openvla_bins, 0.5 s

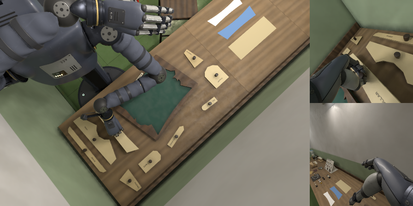R -11 -256 533, 55 -42 73, 82 43 -38, 96, tips 15 -12 123, 21 106 124, 4 106 125, -13 107 122, -28 104 102. L -229 147 1105, -1 17 99, -35 -92 15, 10, tips 16 -34 124, 21 -59 126, 4 -59 126, -12 -53 122, -28 -55 109. Camera 1181, 1 -17 -99

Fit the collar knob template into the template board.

128 128 128 128 128 128 255 128 128 128 128 128 128 128 128 128 128 128 128 128 128 128 128 128 123 128 128 128 0 128 127 128 128 128 128 128 128 128 128 128 128 128 128 128
